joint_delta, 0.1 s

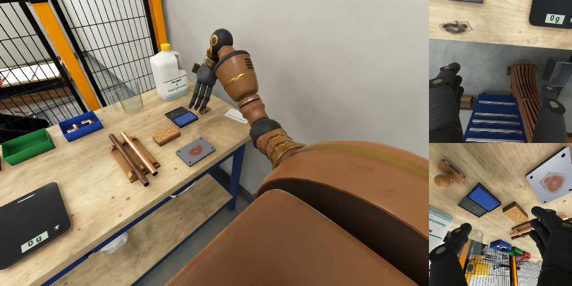R joints 51 35 72 -131 111 35, 670 -451 169, 29 30 -91, -80 60 -6, 102, tips 0 -60 145, 23 59 147, 0 59 147, -23 59 147. L joints -12 140 121 -49 56 -66, 436 370 216, 0 0 -100, 0 -100 0, 126, tips 0 76 145, 23 -74 147, 0 -74 147, -23 -74 147. Torso joints 748. Camera 112 -54 575, 53 -47 -70, -66 -75 0

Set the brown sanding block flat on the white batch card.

R516451459444505423501t500500500i500500500m500500500r500500500
